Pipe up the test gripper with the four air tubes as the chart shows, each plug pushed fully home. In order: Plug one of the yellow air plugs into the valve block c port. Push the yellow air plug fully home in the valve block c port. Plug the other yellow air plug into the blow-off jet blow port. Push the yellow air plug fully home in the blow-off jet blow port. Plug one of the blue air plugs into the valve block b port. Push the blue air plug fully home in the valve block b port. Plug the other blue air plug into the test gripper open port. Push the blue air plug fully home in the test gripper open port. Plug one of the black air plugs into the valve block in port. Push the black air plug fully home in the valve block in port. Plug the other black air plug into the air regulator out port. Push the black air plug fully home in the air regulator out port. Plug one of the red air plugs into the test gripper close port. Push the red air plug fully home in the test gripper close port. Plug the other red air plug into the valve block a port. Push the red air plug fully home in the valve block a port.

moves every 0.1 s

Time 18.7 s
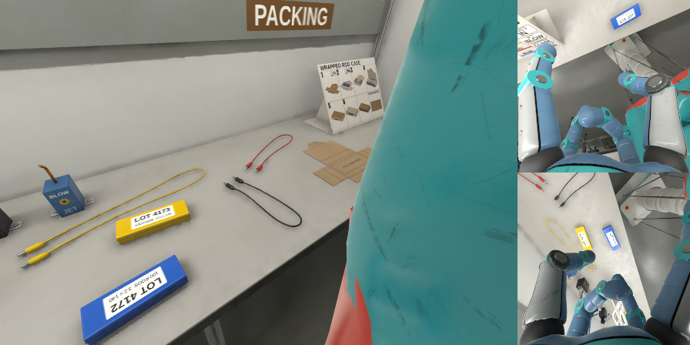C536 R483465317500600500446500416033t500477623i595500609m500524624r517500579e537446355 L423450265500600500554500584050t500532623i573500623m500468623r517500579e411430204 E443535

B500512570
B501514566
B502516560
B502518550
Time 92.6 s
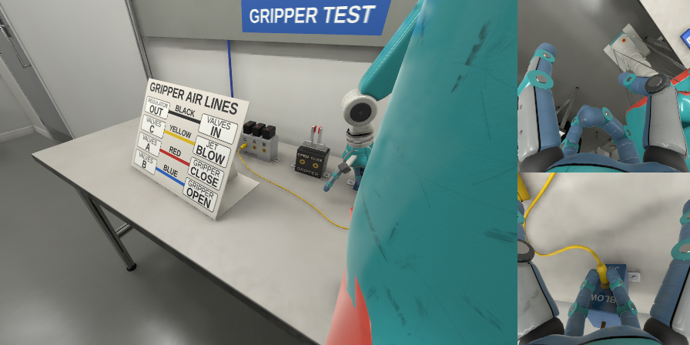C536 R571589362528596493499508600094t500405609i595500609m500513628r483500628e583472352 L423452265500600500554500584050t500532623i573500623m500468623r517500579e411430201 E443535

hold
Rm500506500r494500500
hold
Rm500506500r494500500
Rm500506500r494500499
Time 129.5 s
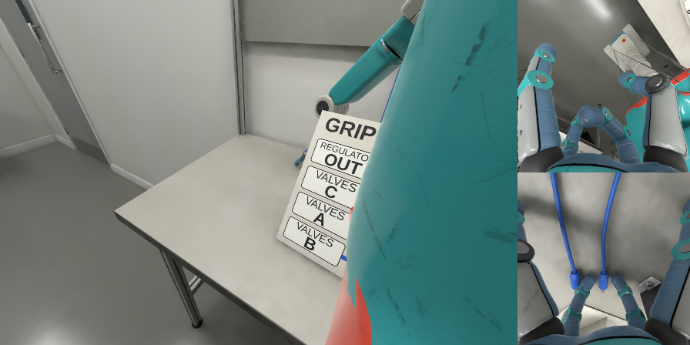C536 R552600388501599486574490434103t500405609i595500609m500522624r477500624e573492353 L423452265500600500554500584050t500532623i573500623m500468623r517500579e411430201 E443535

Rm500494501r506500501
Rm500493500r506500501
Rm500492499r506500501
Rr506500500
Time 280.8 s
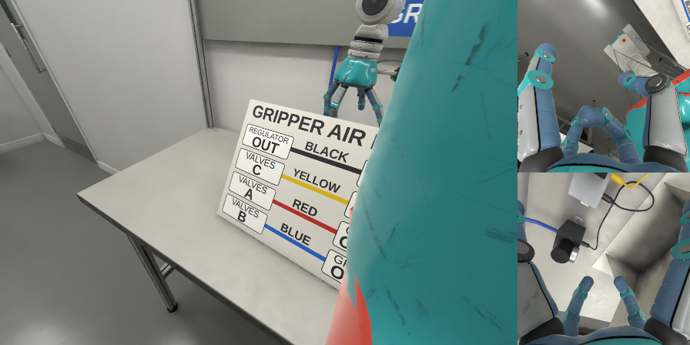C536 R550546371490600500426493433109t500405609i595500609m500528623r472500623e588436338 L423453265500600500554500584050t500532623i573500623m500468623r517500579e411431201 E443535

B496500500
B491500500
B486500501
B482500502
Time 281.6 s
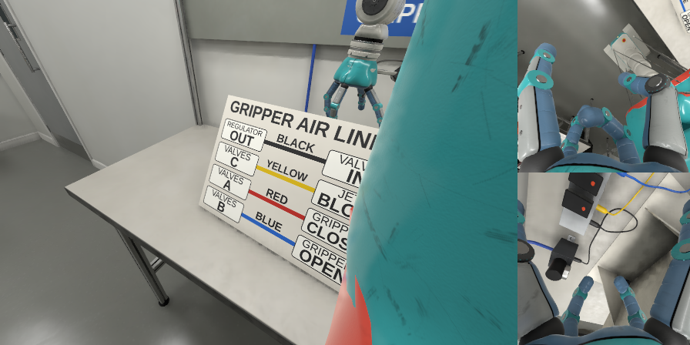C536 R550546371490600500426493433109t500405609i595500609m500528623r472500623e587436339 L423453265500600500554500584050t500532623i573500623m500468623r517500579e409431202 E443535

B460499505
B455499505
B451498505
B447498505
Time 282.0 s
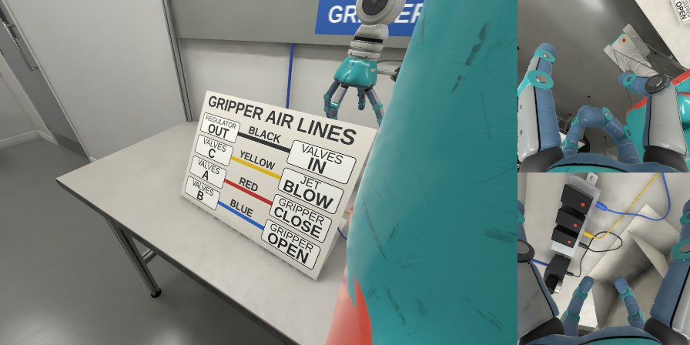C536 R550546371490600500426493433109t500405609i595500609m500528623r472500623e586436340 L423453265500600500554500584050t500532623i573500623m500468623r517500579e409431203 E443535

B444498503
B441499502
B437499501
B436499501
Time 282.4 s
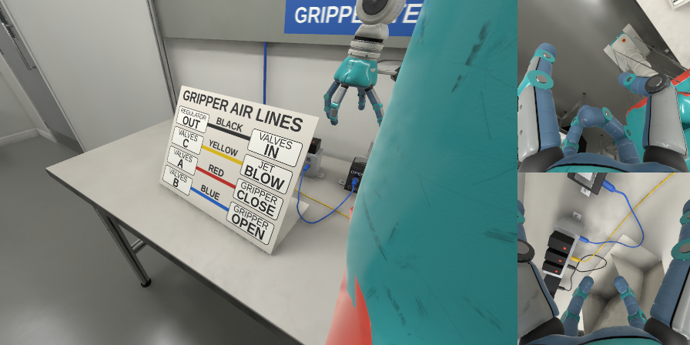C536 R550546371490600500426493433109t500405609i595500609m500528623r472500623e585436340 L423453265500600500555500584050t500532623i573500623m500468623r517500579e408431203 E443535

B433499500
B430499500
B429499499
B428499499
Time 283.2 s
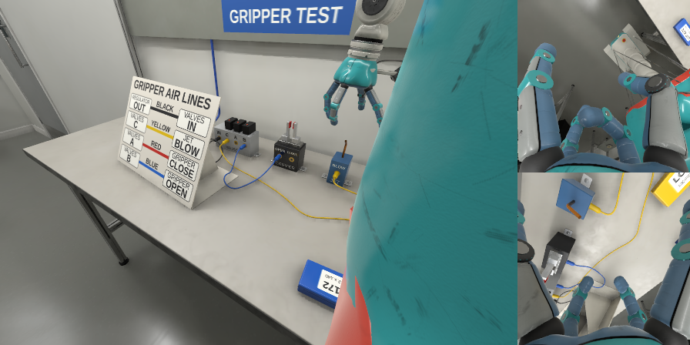C536 R550546371490600500426493433109t500405609i595500609m500528623r472500623e585436341 L423453265500600500554500584050t500532623i573500623m500468623r517500579e407431203 E443535

B424500499
B425500499
B426500499
B427500499
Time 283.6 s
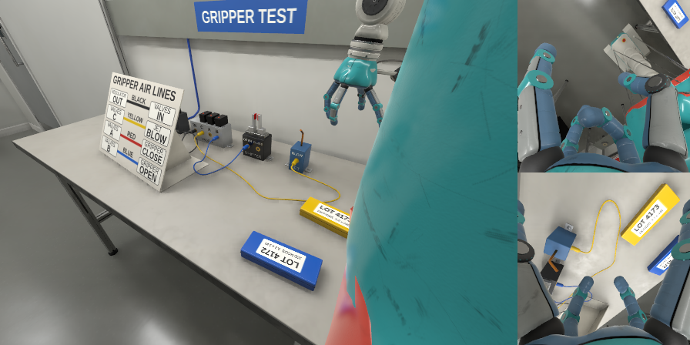C536 R550546371490600500426493433109t500405609i595500609m500528623r472500623e584436341 L423453265500600500554500584050t500532623i573500623m500468623r517500579e407431203 E443535

B429500499
B431500499
B432500499
B434500499
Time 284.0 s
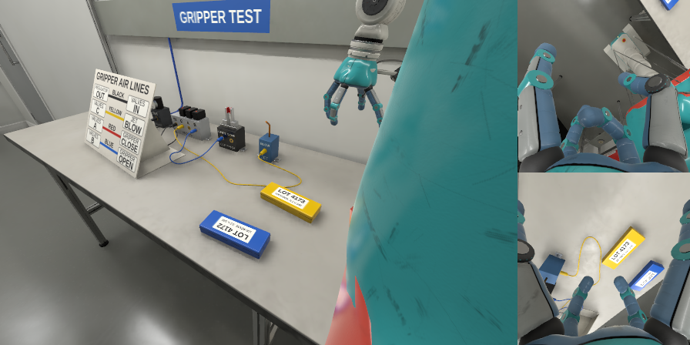C536 R550546371490600500426493433109t500405609i595500609m500528623r472500623e585436340 L423453265500600500554500584050t500532623i573500623m500468623r517500579e407431203 E443535

B436500499
B440500499
B443500500
B446500500
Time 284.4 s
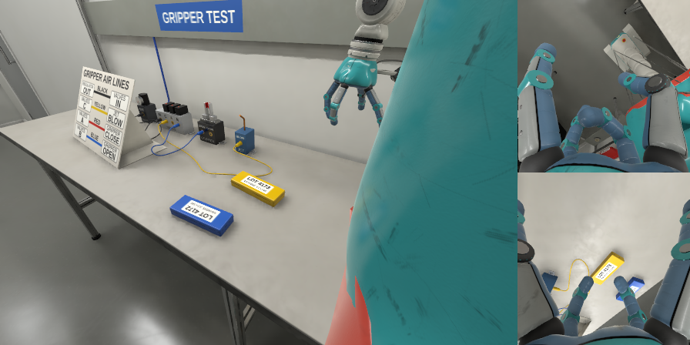C536 R550546371490600500426493433109t500405609i595500609m500528623r472500623e585436340 L423453265500600500554500584050t500532623i573500623m500468623r517500579e408431203 E443535

B449500500
B454500500
B458500500
B461500500
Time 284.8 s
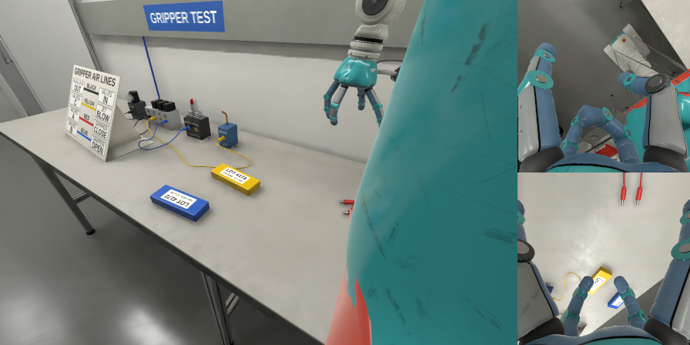C536 R550546371490600500426493433109t500405609i595500609m500528623r472500623e586436340 L423453265500600500554500584050t500532623i573500623m500468623r517500579e409431202 E443535

B465500500
B470500500
B475500500
B479500500
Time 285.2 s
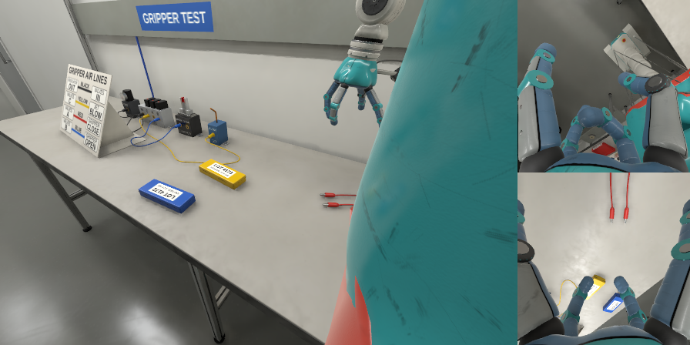C536 R550546371490600500426493433109t500405609i595500609m500528623r472500623e587436339 L423453265500600500554500584050t500532623i573500623m500468623r517500579e409431202 E443535

B483500500
B489500500
B494500500
hold
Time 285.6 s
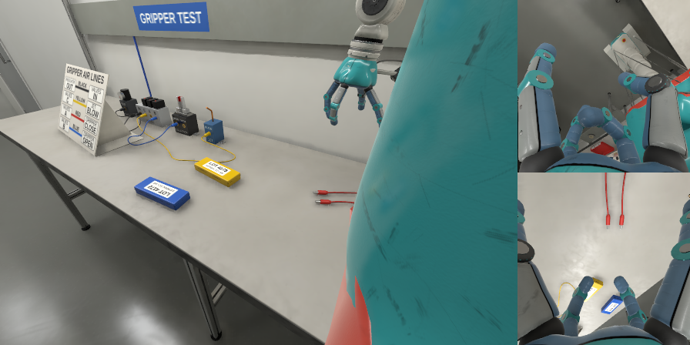C536 R550546371490600500426493433109t500405609i595500609m500528623r472500623e588436339 L423453265500600500554500584050t500532623i573500623m500468623r517500579e410431201 E443535

hold
hold
hold
hold
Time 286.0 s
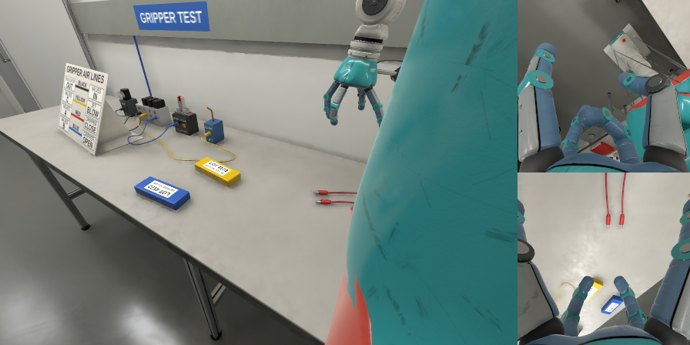C536 R550546371490600500426493433109t500405609i595500609m500528623r472500623e588436338 L423453265500600500554500584050t500532623i573500623m500468623r517500579e411431201 E443535

hold
hold
R501508495
R503517489
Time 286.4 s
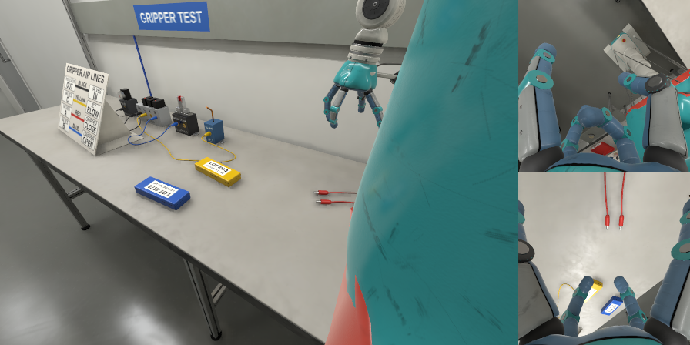C536 R550549369490600500426493433109t500405609i595500609m500528623r472500623e588437339 L423453265500600500554500584050t500532623i573500623m500468623r517500579e411431201 E443535

R504526485500500501500
R503530484
R503533484
R503534486500499501500
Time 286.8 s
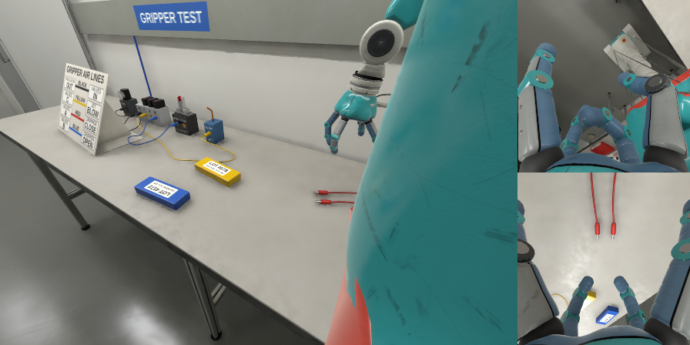C536 R551563363489599500426492433109t500405609i595500609m500528623r472500623e588445343 L423453265500600500554500584050t500532623i573500623m500468623r517500579e411431201 E443535

R502534488
R501534489
R500534491
R500534493501500501500
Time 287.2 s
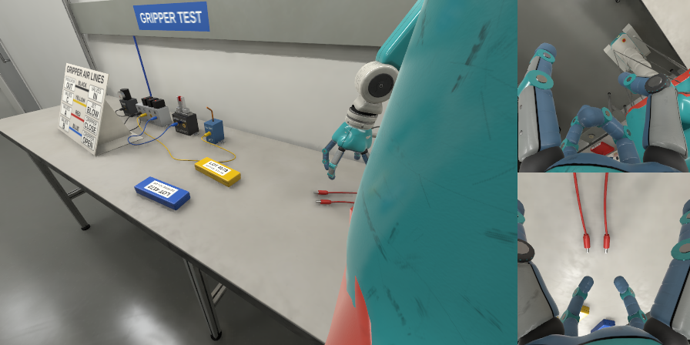C536 R551578359488599500427491432109t500405609i595500609m500528623r472500623e589458347 L423453265500600500554500584050t500532623i573500623m500468623r517500579e411431201 E443535

R500535494
R501534495
R501527498
R501519499
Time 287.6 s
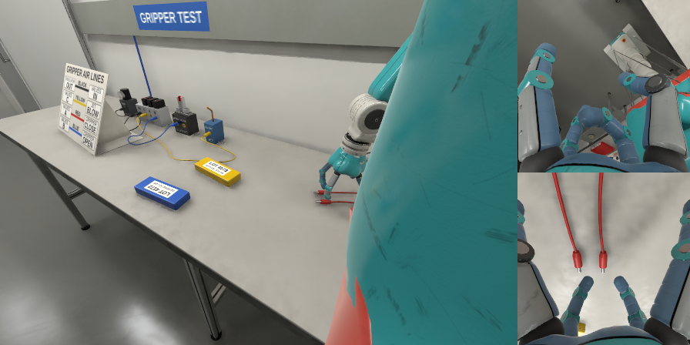C536 R551592357487599501427491432109t500405609i595500609m500528623r472500623e589473348 L423453265500600500554500584050t500532623i573500623m500468623r517500579e410431201 E443535

R500509500
hold
hold
hold
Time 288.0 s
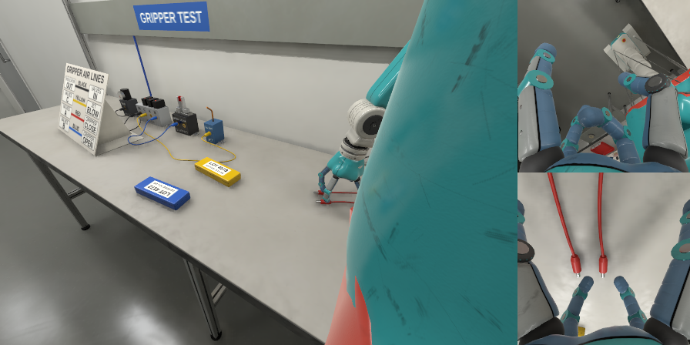C536 R551594357488599501427491432109t500405609i595500609m500528623r472500623e589476348 L423453265500600500554500584050t500532623i573500623m500468623r517500579e411431201 E443535

R502501500
R502505500
R502506500500501500500
R502505499
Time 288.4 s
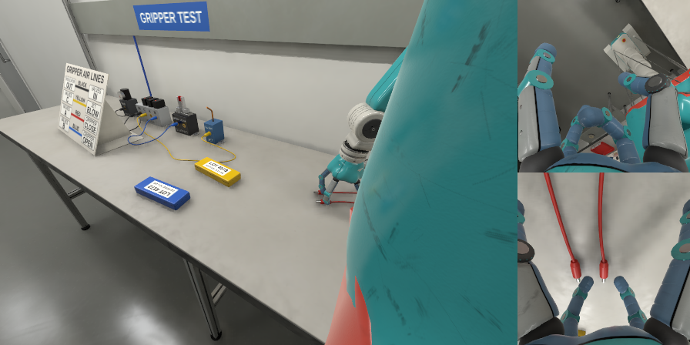C536 R552596357488599501426491433109t500405609i595500609m500528623r472500623e589477348 L423453265500600500554500584050t500532623i573500623m500468623r517500579e411431201 E443535

R501505499
R501505500
R501505500500501500500
R501505500
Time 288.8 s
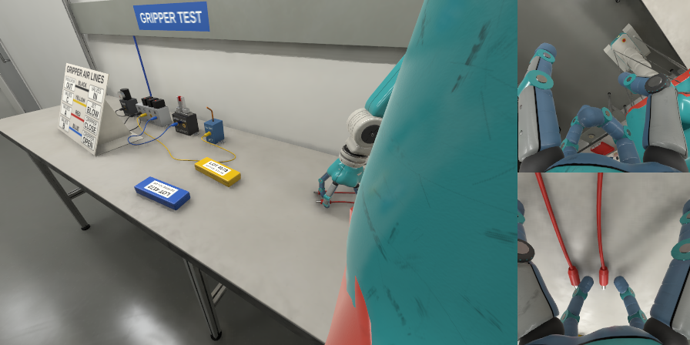C536 R552599357488599501426491434109t500405609i595500609m500528623r472500623e589480348 L423453265500600500554500584050t500532623i573500623m500468623r517500579e411431201 E443535

hold
R501500500
hold
hold
Rm500493501r508500500
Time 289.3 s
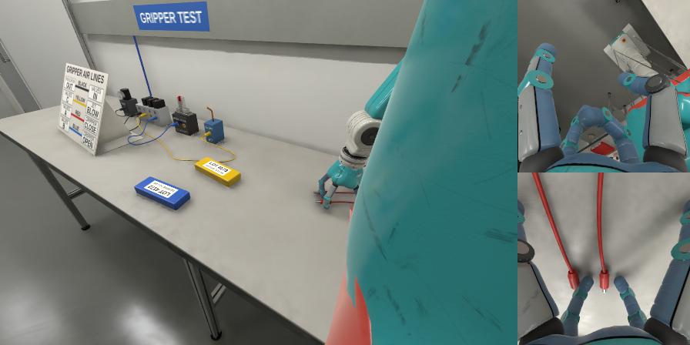C536 R553600357488599501426491434109t500405609i595500609m500528623r472500623e589481348 L423453265500600500554500584050t500532623i573500623m500468623r517500579e411431201 E443535

Rr507500501
Rm500492500r507500500
Rm500493499r506500500
Rm500493498
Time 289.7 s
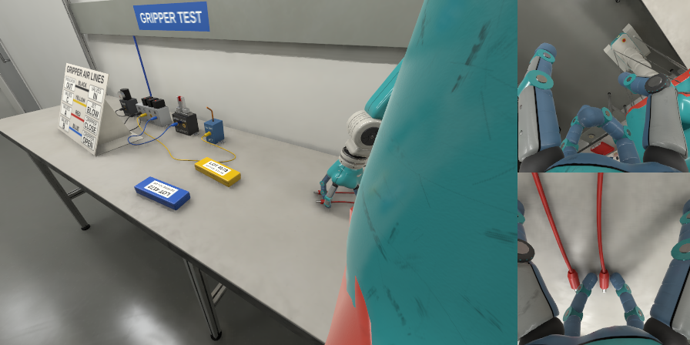C536 R553600357488599501426491434100t500405609i595500609m500520624r480500624e589481348 L423453265500600500554500584050t500532623i573500623m500468623r517500579e411431201 E443535

Rm500497499
hold
Rm500501500
Rr500500499
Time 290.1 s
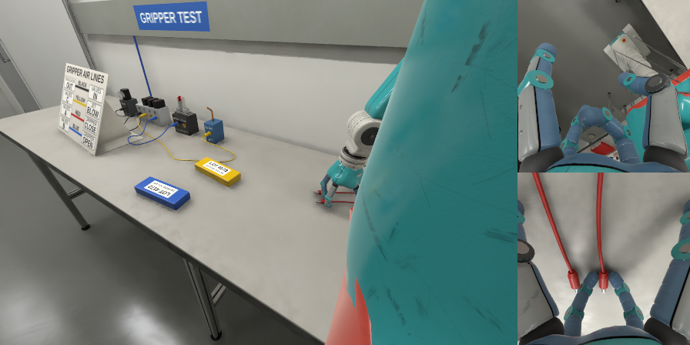C536 R553600357488599501426491434099t500405609i595500609m500518623r482500624e589481348 L423453265500600500554500584050t500532623i573500623m500468623r517500579e411431201 E443535

hold
hold
hold
Rm500494500r506500500
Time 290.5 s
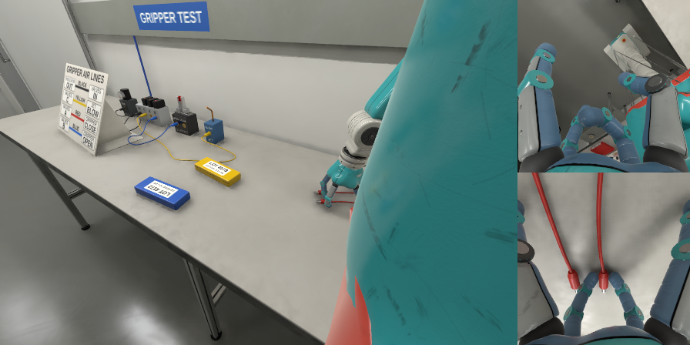C536 R553600357488599501426491434099t500405609i595500609m500518623r482500623e589481348 L423453265500600500554500584050t500532623i573500623m500468623r517500579e411431201 E443535

hold
Rm500494500r506500500
Rm500494500r506500500
Rm500494500r506500500
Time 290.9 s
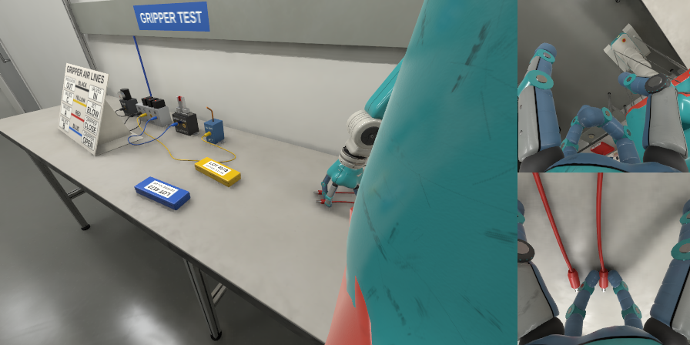C536 R552600357488599501426491434096t500405609i595500609m500515625r484500625e589481348 L423453265500600500554500584050t500532623i573500623m500468623r517500579e411431201 E443535

Rm500493500r507500500
Rm500491498r509500498
Rm500488495r512500495
Rm500489495
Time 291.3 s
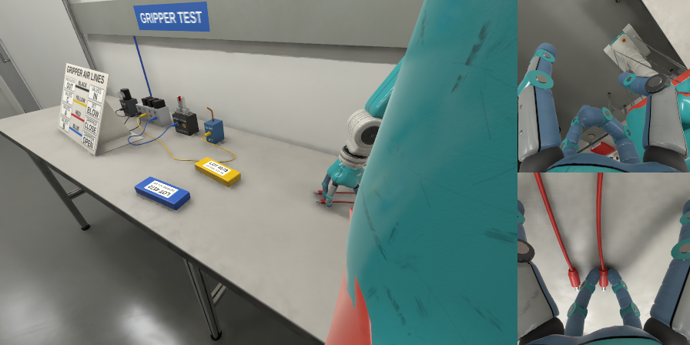C536 R552599357487599501426491434095t500405609i595500609m500515626r485500626e589481348 L423453265500600500554500584050t500532623i573500623m500468623r517500579e411431201 E443535

hold
hold
R501492499
R502482499500501500500
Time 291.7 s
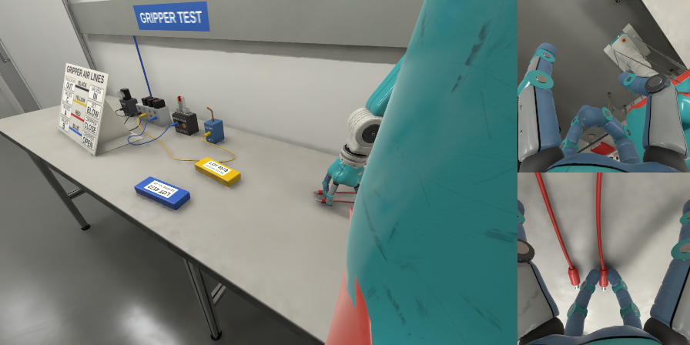C536 R553597357488599501426491434095t500405609i595500609m500515626r485500626e589480348 L423453265500600500554500584050t500532623i573500623m500468623r517500579e411431201 E443535

R501475501500505500500
R499472502500509500500
R496473504500514500500
R494476505500517499500
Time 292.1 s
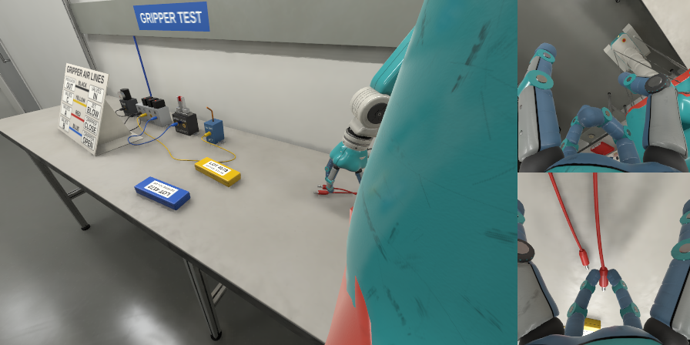C536 R552587359488599503416492447095t500405609i595500609m500515626r485500626e590470348 L423453265500600500554500584050t500532623i573500623m500468623r517500579e411431201 E443535

R492479506500518499500
R492483506499518500500
R494487505499518500500
R495489505500517500500
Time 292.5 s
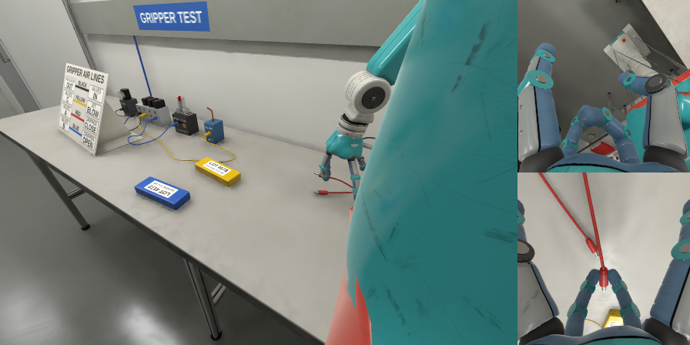C536 R548580361490599505404492472095t500405609i595500609m500515626r485500626e589465348 L423453265500600500554500584050t500532623i573500623m500468623r517500579e411431201 E443535

R495490504500517500500
R495491503500518500500
R495491503500518500500
R495492503499517499500
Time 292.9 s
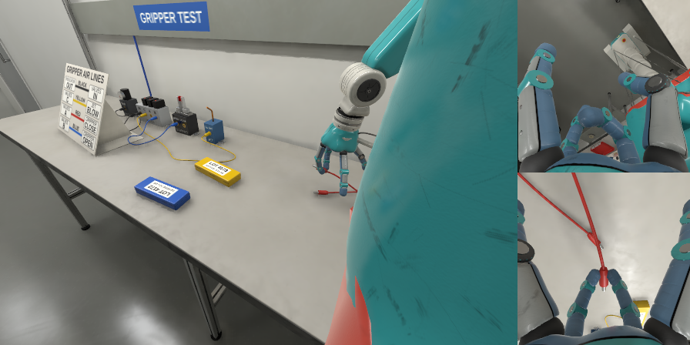C536 R546577363492599507400492498095t500405609i595500609m500515626r485500626e589463348 L423453265500600500554500584050t500532623i573500623m500468623r517500579e411431201 E443535

R495493503499518500500
R496494503500518500500
R497495502500518499500
R497496502500517500500
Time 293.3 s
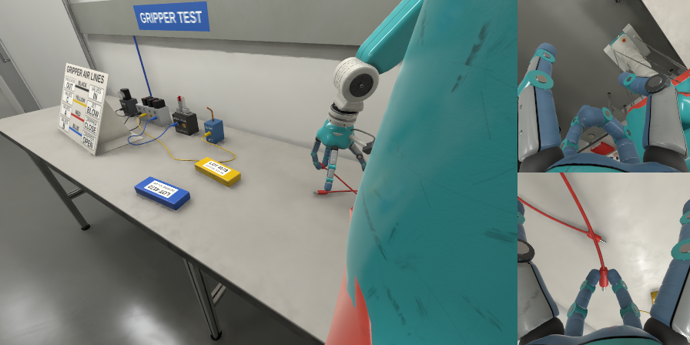C536 R544575364495600508403493525095t500405609i595500609m500515626r485500626e589463348 L423453265500600500554500584050t500532623i573500623m500468623r517500579e411431201 E443535

R497497502500513500500
R498498501500509500500
R499498500500505500500
hold
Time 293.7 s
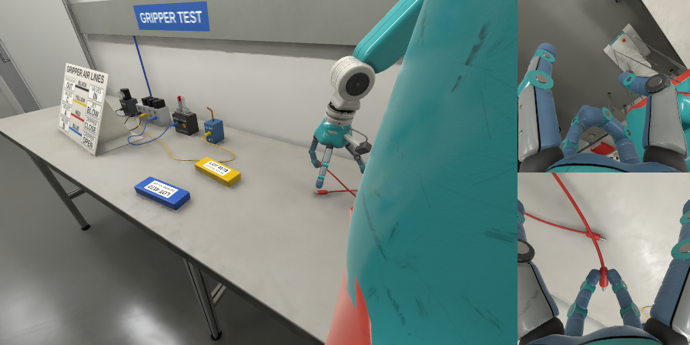C536 R543575365496600509407493536095t500405609i595500609m500515626r485500626e588464348 L423453265500600500554500584050t500532623i573500623m500468623r517500579e411431201 E443535

hold
hold
hold
R501499499
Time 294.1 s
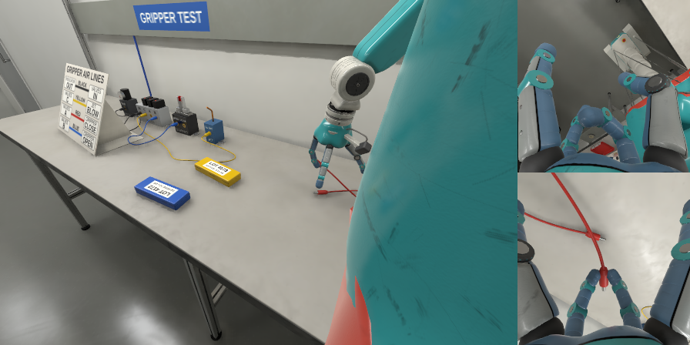C536 R543575365496600509407493536095t500405609i595500609m500515626r485500626e588464348 L423453265500600500554500584050t500532623i573500623m500468623r517500579e411431201 E443535

hold
hold
hold
B501500500
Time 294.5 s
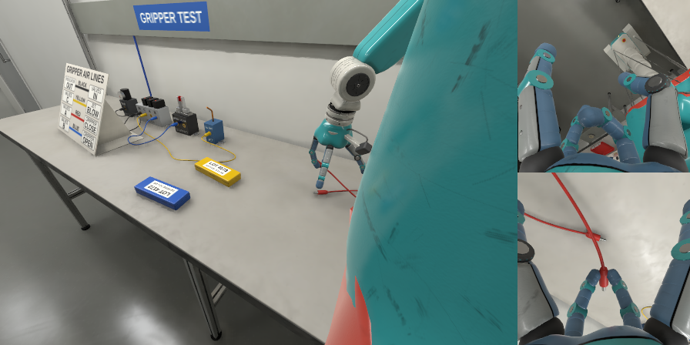C536 R544575364496600509407493536095t500405609i595500609m500515626r485500626e588464348 L423453265500600500554500584050t500532623i573500623m500468623r517500579e411431201 E443535

B506500500
B514500500
B522500500
B528500500
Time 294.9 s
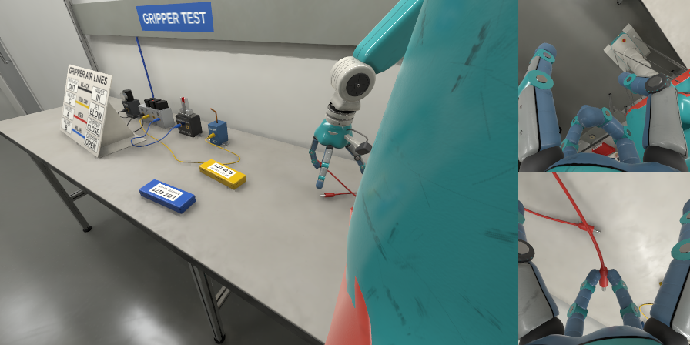C536 R543575364496600509407493536095t500405609i595500609m500515626r485500626e589464348 L423453265500600500554500584050t500532623i573500623m500468623r517500579e412431200 E443535

B535500500
B542500500
B548500500
B554500500
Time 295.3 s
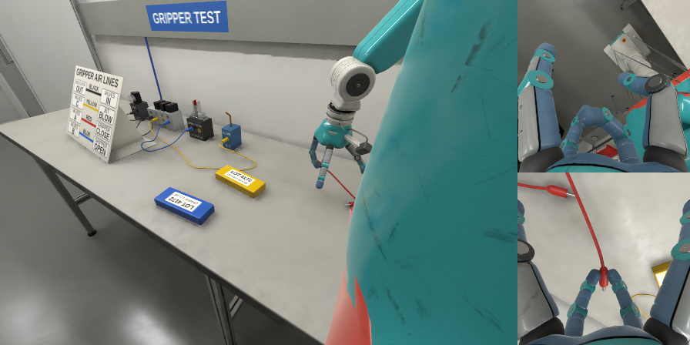C535 R543575365496600509407493536095t500405609i595500609m500515626r485500626e590464347 L423453265500600500554500584050t500532623i573500623m500468623r517500579e413431200 E443535

B559500500
B562500500
L500499500 B566500500
B569500500
